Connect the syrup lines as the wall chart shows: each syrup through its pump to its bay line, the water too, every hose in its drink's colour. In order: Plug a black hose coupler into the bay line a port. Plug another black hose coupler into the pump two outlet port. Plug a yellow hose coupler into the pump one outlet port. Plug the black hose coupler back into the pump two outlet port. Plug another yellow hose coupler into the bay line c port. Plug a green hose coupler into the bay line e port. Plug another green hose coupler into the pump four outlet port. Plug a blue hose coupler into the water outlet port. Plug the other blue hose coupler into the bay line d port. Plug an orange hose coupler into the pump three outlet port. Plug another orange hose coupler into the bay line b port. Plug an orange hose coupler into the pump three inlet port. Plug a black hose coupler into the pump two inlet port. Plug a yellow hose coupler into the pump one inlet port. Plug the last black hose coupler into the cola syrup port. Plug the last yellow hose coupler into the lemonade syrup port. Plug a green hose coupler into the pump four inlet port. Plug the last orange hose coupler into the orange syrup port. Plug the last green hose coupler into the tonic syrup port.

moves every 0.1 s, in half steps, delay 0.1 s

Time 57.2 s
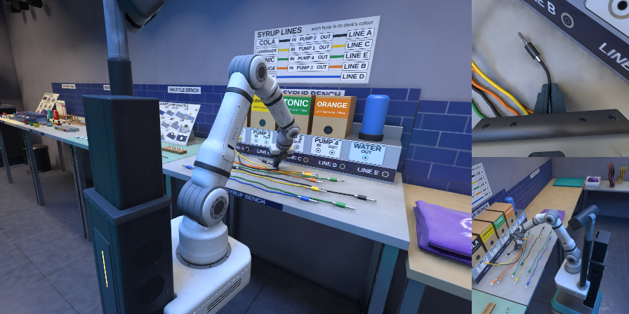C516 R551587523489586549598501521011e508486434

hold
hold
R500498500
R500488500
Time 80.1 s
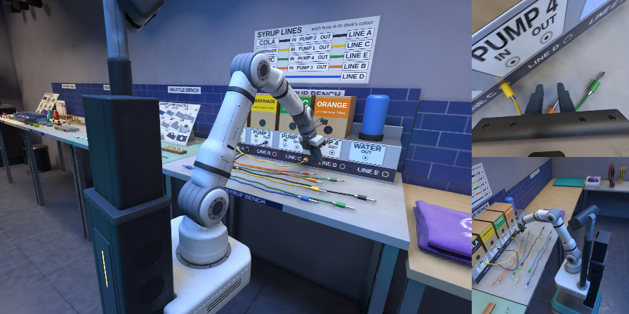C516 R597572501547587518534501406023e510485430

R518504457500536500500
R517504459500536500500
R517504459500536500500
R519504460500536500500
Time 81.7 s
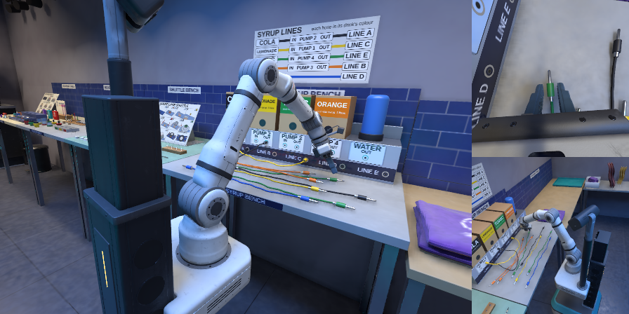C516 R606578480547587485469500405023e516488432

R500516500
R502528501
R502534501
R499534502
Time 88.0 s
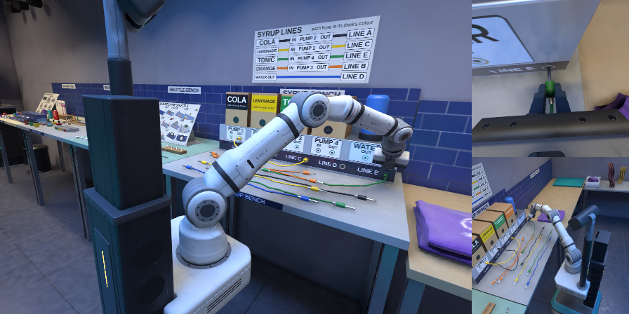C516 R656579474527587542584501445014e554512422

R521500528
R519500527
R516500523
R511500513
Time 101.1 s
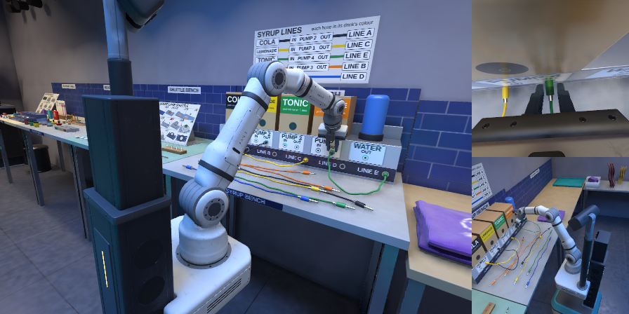C516 R612559506529587541581500441023e519488428

R465486445500532500500
R463496441500536500500
R462500438500536500500
R460500437499536502500
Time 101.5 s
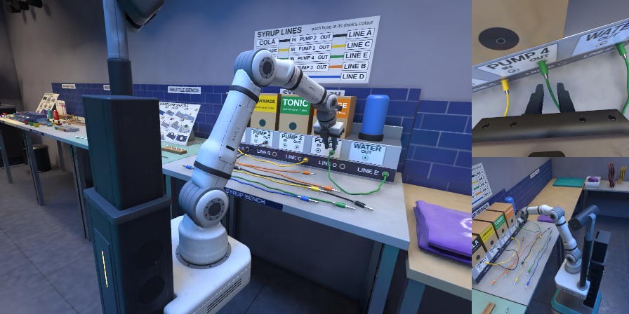C516 R604557495539586533564500423023e508481420

R460502437499536502500
R461508440500536500500
R461512440500536500500
R460516437499536502500
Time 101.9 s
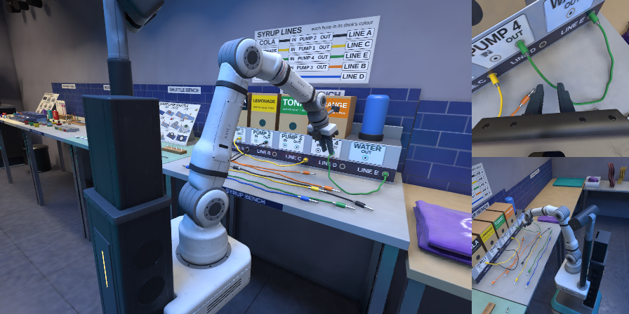C516 R596558481545586522542501409023e498478413

R460518437499536502500
R460520437500538500500
R459520439498538499500
R458520438499536502500
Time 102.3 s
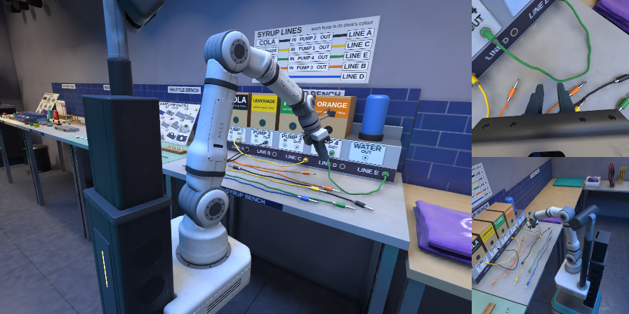C516 R587562468549586509516501401023e490476408

R459520439499536502500
R459520436500536500500
R458522438500536500500
R458520438500536500500
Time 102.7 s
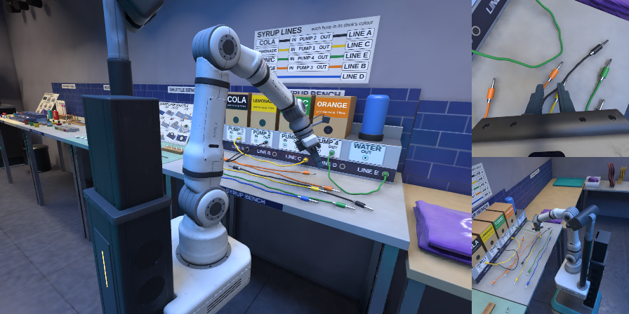C516 R578566455550587496490501401023e484475403

R459520439499536502500
R458522438499538502500
R458522438499538502500
R460520442498534499500
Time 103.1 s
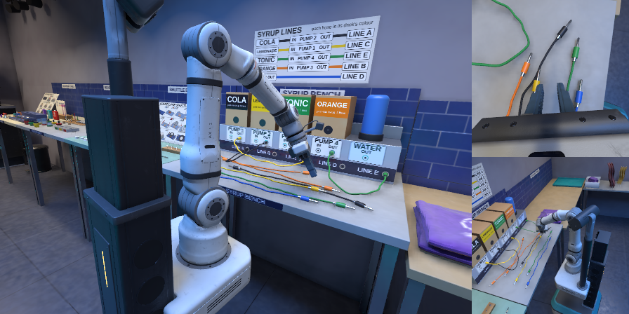C516 R569571441546587482463500407023e479475399

R463518448498530499500
R471520462499522502500
R483524478499514502500
R493522489
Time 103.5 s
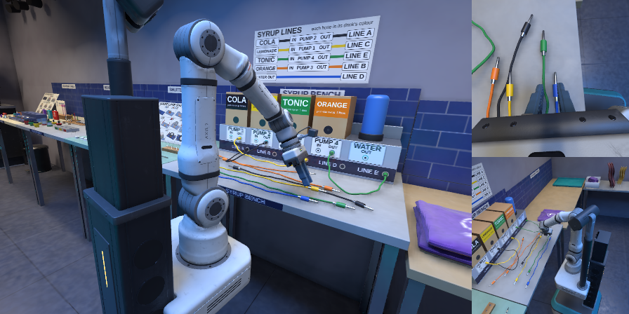C516 R563575431542587473446500416023e477475397

R498512496500502500500
hold
hold
R500502500504500498500
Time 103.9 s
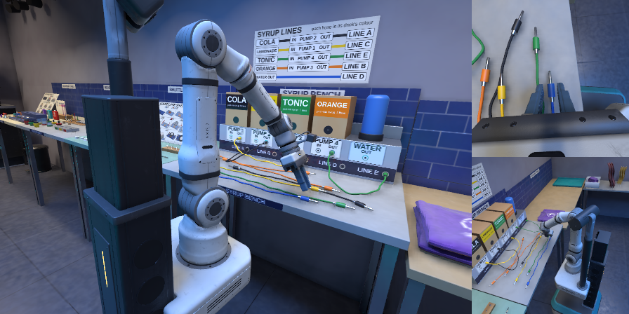C516 R562577431541587472444500417023e478475398

R498504499510500494500
R495506497518498490500
R496510495520498486500
R498520496520498486500
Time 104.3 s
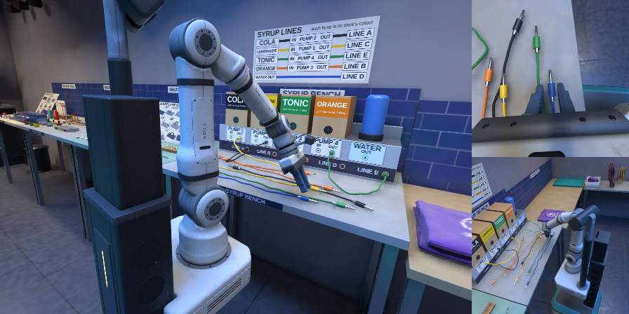C516 R561579430547586482445513417023e473475394

R500530500518500490500
R500532504511500493500
R501530505
R502518504
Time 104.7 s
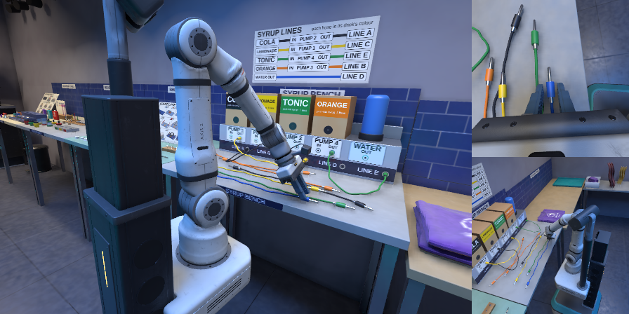C516 R561586430552585489446523419023e474475395

hold
R500500500
R500500500500500500477
hold
R500500500
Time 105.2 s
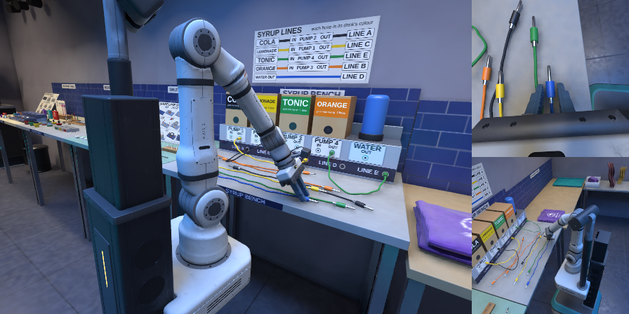C516 R562586431552585489446523419023e474475396

hold
hold
hold
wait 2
R500484500
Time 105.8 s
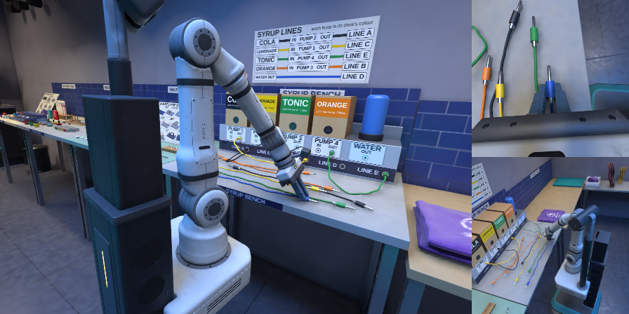C516 R562586431552585489446523419014e474475396

R503466502500498500500
R519454511499488502500
R535452523496480502500
R551460532496472502500
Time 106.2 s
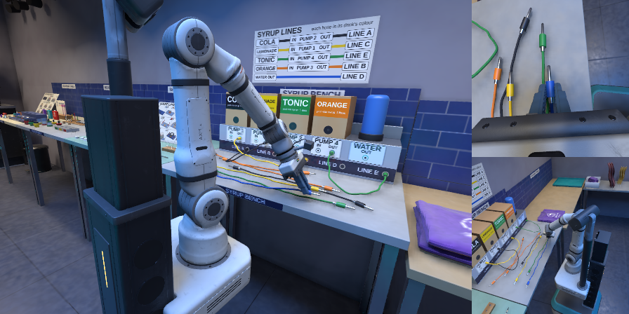C516 R565578433552585492453521414014e472475394

R557472538495466501500
R560480540495464501500
R562480541496464500500
R560478540496462500500
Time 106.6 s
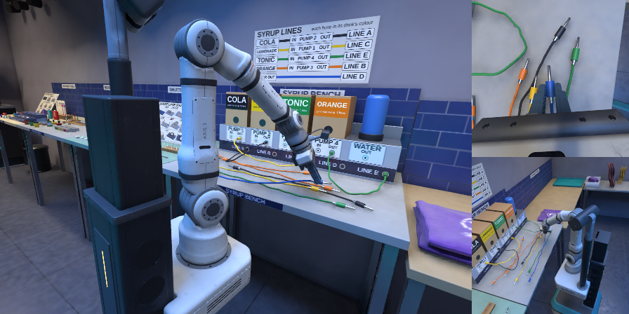C516 R576573441552586501472518406014e477475397

R560478540496462500500
R560478540495464501500
R560478540496464500500
R560480540496462500500
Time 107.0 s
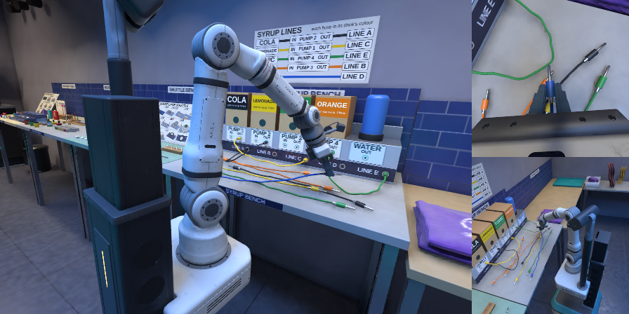C516 R591568450549586513502514401014e488475404

R558480539494462499500
R560478540494464499500
R558478539497464498500
R558480539497462498500
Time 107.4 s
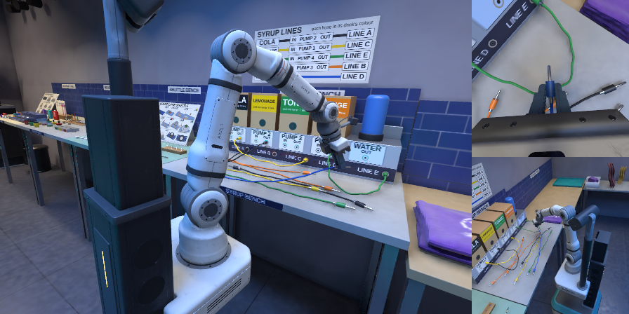C516 R603564459545587523529510405014e499477408

R558482539495462497500
R560484540495464497500
R558488539496464495500
R558492539498464496500
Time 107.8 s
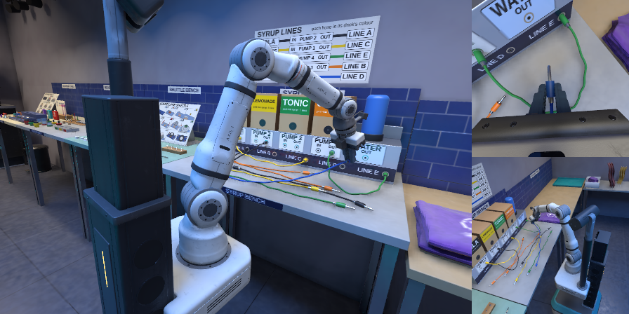C516 R616560467539587531554506416014e512481413

R558496539498464496500
R559500537496464495500
R557502538496464495500
R551504535498468496500
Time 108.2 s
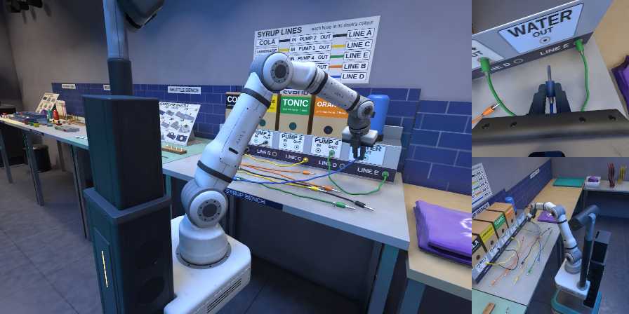C516 R627560475533587537572503431014e522486417

R544508528498472496500
R528514519499482497500
R515520511501490498500
R505516503
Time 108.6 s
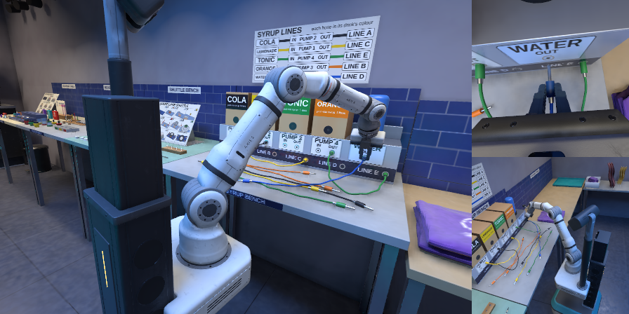C516 R635563480527587542583501445014e535494421

hold
hold
hold
R506500510497500501500
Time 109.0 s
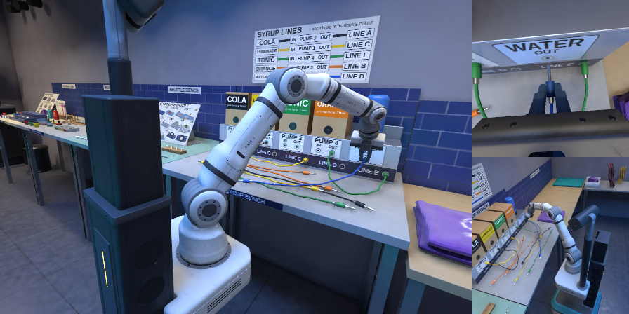C516 R635564480527586542583501445014e535495421

R511498520
R515500525
R516498523
R517500526
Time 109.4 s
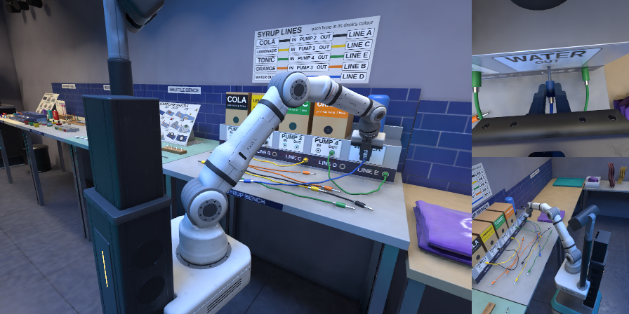C516 R638564485527587541584500445014e538498424

R519502527
R519502527
R519500527
R516502523
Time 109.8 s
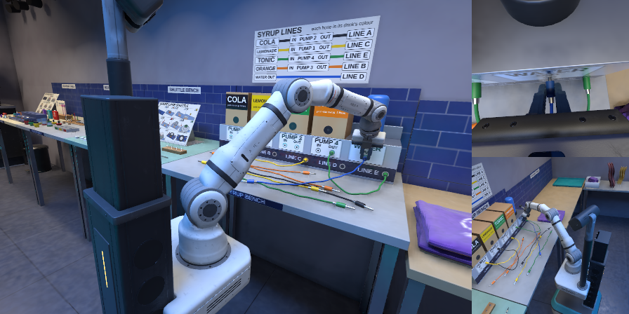C516 R641564489526588540584500445014e541501426

R509502512
R502500504
R498500496
R496498495
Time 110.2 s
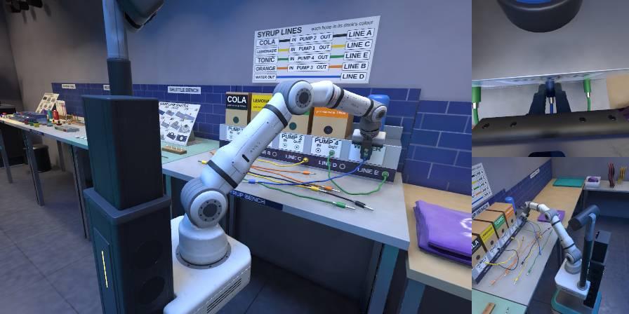C516 R641564490527587541584500445014e542502427

hold
hold
R496498495500500500514
R496498495500500500509
hold
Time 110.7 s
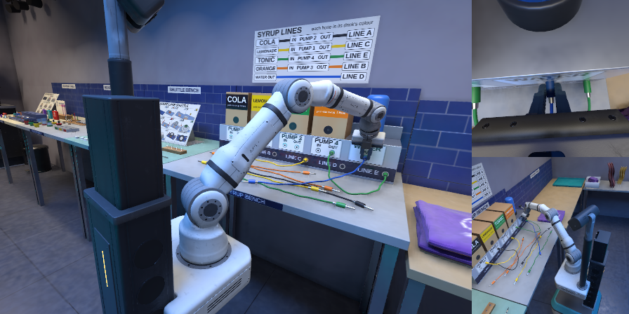C516 R641564490527587541583500445016e541501427

hold
hold
hold
R500490500
R498476499500498500500
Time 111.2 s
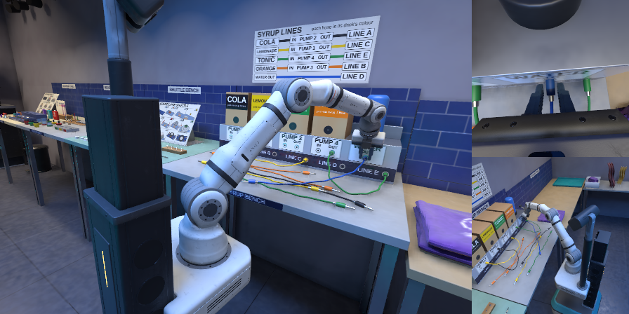C516 R641564489527587541583500445023e541501426

R485468498500492500500
R462470494500482500500
R440478492500472500500
R427490490500466500500
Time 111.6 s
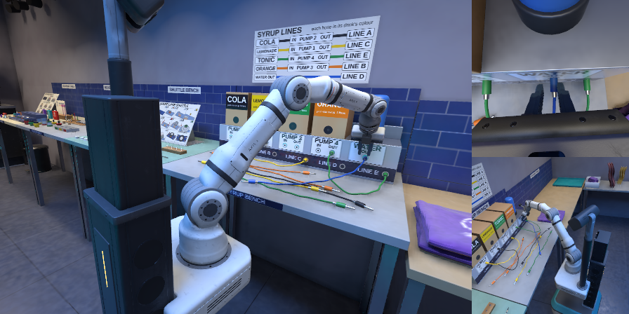C516 R636558489523587544588500453023e536496424

R423498489500464500500
R421500488501464503500
R421500488501464503500
R423502489500464500500
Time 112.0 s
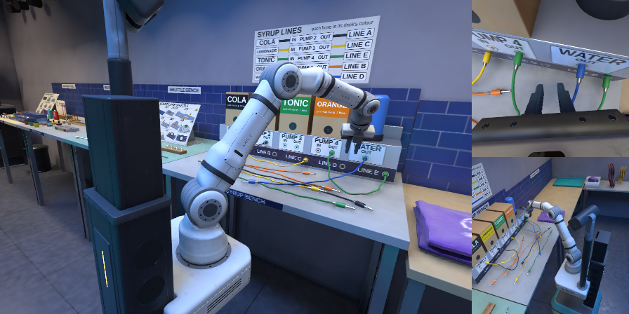C516 R619557486511587549597500477023e528490420

R421502488500462500500
R419502487499462502500
R422504487499462502500
R421508488500464500500
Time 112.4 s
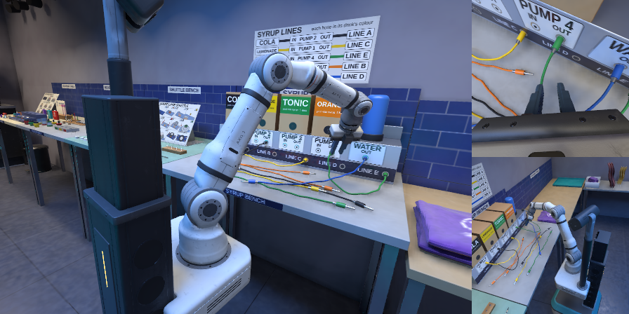C516 R602558484498587550600500505023e520485417

R421510488500464500500
R420512486499462502500
R422514487499462502500
R422516487500464500500
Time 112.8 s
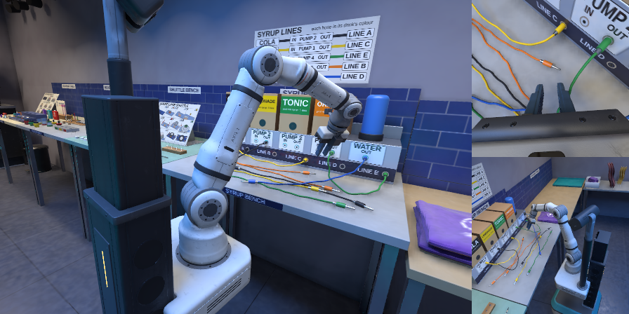C516 R585560481484587547595500532023e513482415

R420516486500464500500
R421514484499464502500
R423514485499462502500
R423516485500462500500
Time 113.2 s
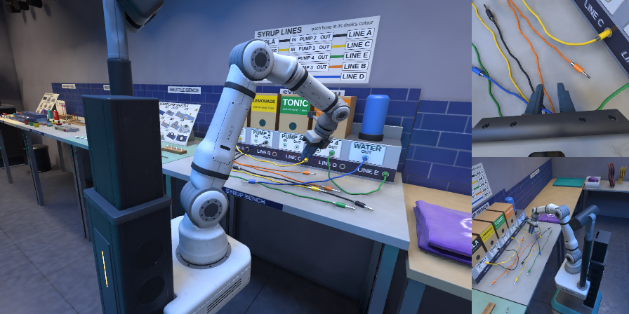C516 R568564478472587542583500556023e506480413

R423516485500464500500
R421514484499464502500
R423514485499464502500
R423516485500464500500
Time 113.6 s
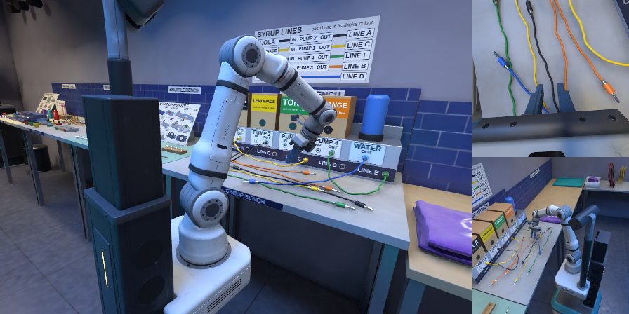C516 R552567474462587533565500576023e500478411

R424516483500462500500
R424514483500462500500
R426514484500464500500
R424514483500464500500
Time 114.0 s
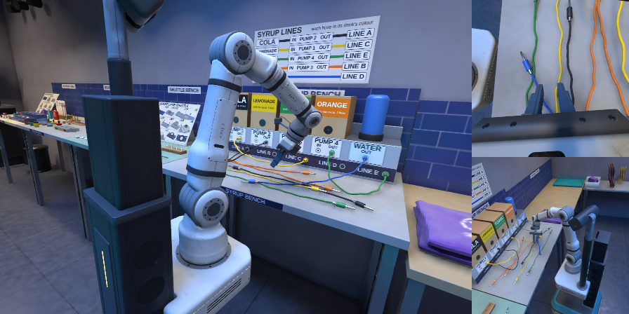C516 R535570471455587521542499591023e494476409

R430514485499466502500
R438514487499470502500
R453518489500476500500
R470522492500486500500
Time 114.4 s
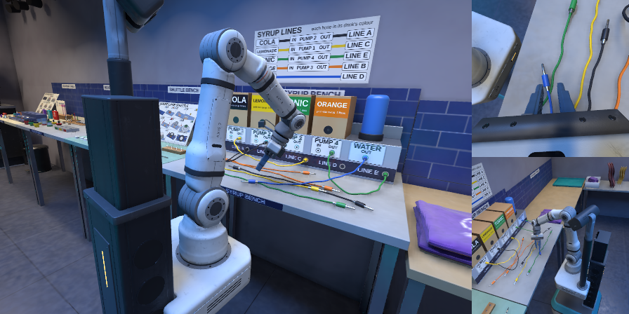C516 R521574468451587510519500598023e489476408

R488520497500494500500
hold
R500502500
R500500500
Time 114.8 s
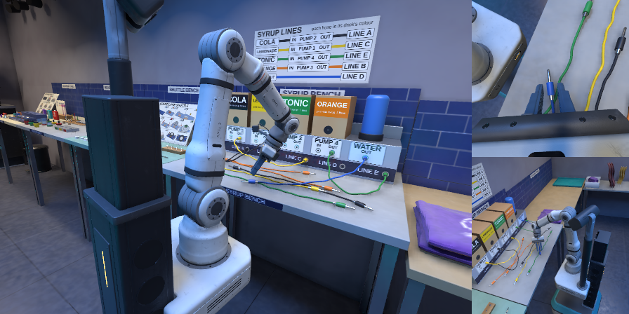C516 R518577467451587508514499599023e490476409

hold
R500500500503500499500
R499502497509498501500
R498504492516496500500
R495508488523496497500
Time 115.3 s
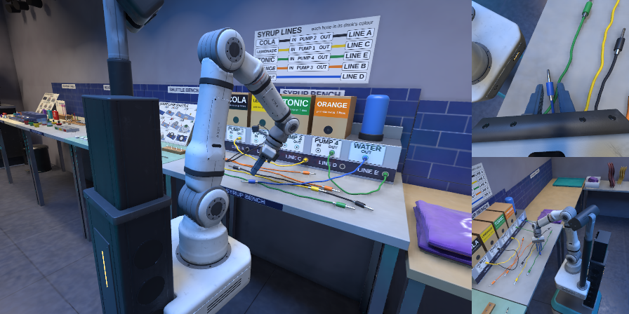C516 R518577466451586511513495599023e489476407

R494514490525496496500
R496526495522496499500
R499534502514498499500
R500536507
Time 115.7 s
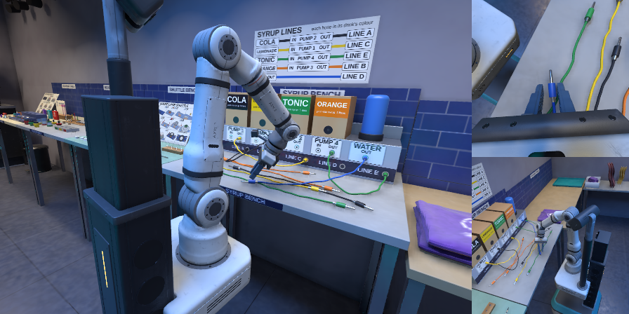C516 R517581465452585523511480597023e487475405

R500526507
R501512503
hold
R498502499500500500477
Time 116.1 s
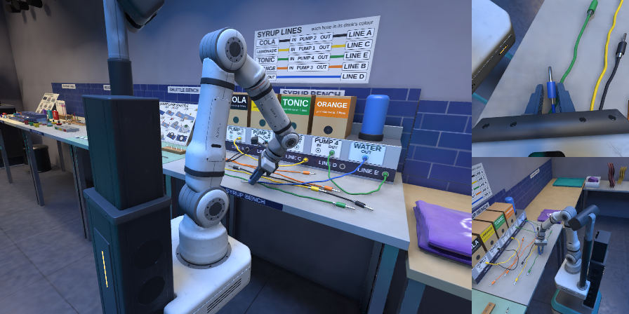C516 R517586466452584525511477597023e490476407

hold
hold
R500500500
hold
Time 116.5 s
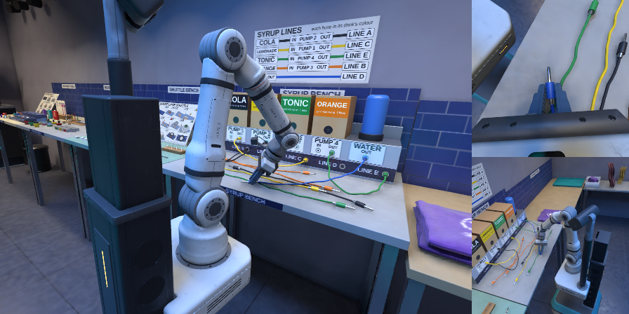C516 R517586466452584525511477597015e490476408

hold
R502482501
R506464501500502500500
R520454505498512499500
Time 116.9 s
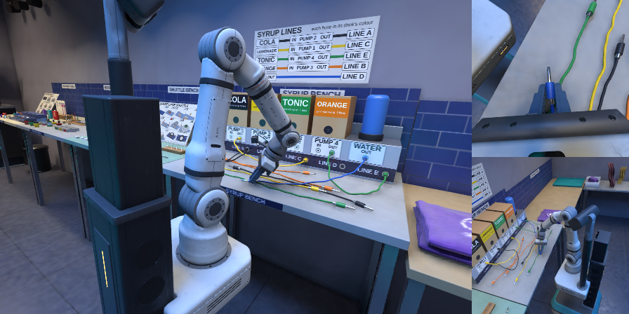C516 R518583466452584525511477597014e488475406

R538454511497524501500
R553464517496532502500
R561474519496536502500
R565480520497536501500
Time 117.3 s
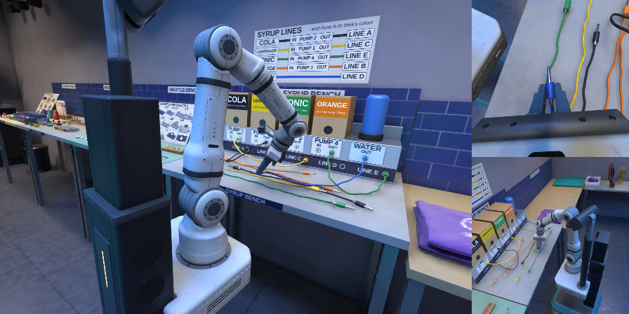C516 R526575469456584531529480594014e487475405

R563482519497538501500
R563482519497538501500
R563482519496538502500
R565482520496538502500
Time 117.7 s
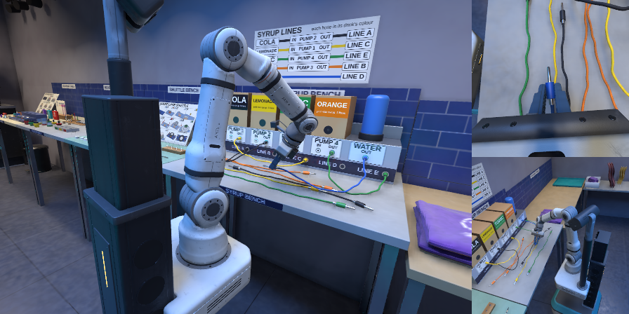C516 R542571473466585541556483581014e492476407

R566482518496538502500
R564480517497538501500
R564480517497538501500
R563480519496538502500
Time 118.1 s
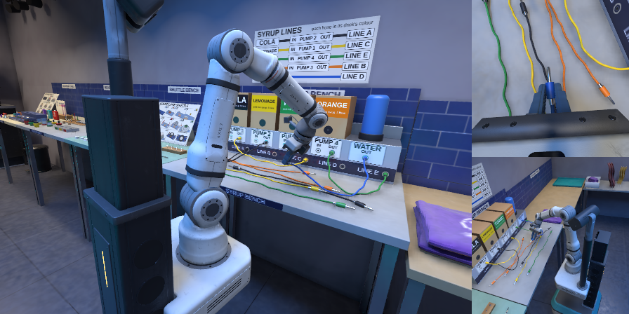C516 R554567477476585546575486565014e495476408

R564482517498538503500
R564482517498538503500
R564480517499538502500
R564480517499538502500
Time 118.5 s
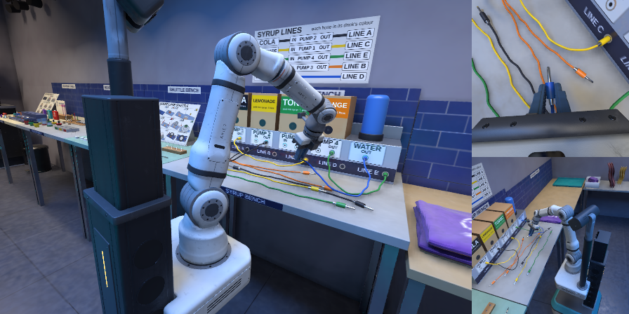C516 R570563481489586550592490538014e500478410

R564482514498536503500
R565482515500536504500
R564482517500538504500
R565484515501538503500
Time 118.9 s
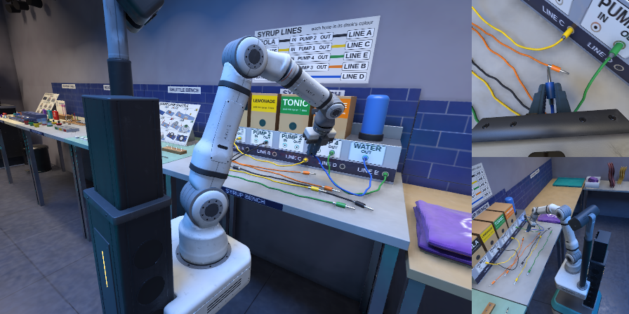C516 R583559484500586551599493512014e505479413

R565486515501538503500
R565490515501538503500
R564494514501538503500
R564498514501538503500
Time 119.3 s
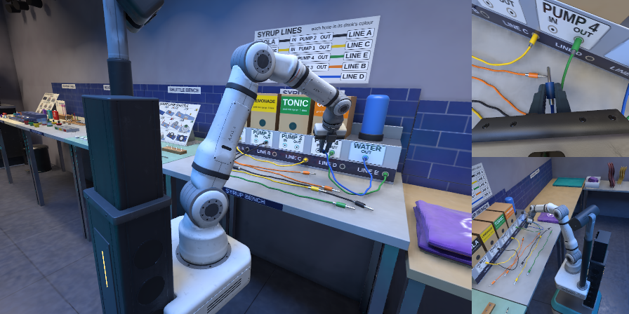C516 R597557488512586549599496484014e511482416

R564502514501538503500
R564504514501538503500
R562508513501536503500
R557532513501534503500
